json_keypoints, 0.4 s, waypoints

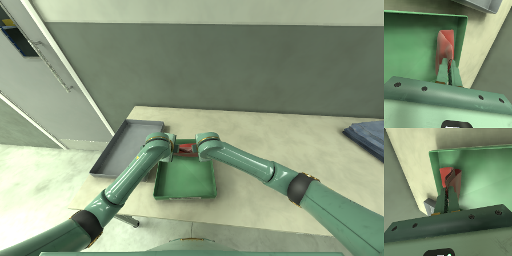R 486 -37 941, 55 10 -83, -81 -15 -56, 4. L 485 90 941, 55 -9 -83, 81 -15 56, 4. Base. Head 0 46. Camera 123 0 1450, 70 0 -72, 0 -100 0
{"right": {"points": [419.2, -48.4, 1040.7, 495.5, -34.8, 948.3, 475.6, -38.5, 934.5]}, "left": {"points": [418.2, 101.0, 1040.4, 494.6, 87.9, 948.0, 474.6, 91.5, 934.2]}, "base": [0.0, 0.0, 0.000], "head": [0.000, 0.798]}

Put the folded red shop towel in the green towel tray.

{"right": {"points": [338.9, -49.7, 981.8, 410.5, -36.7, 885.7, 392.0, -40.0, 874.1]}, "left": {"points": [338.8, 99.7, 980.1, 410.3, 87.2, 883.9, 392.0, 90.4, 872.4]}, "head": [0.000, 0.799]}
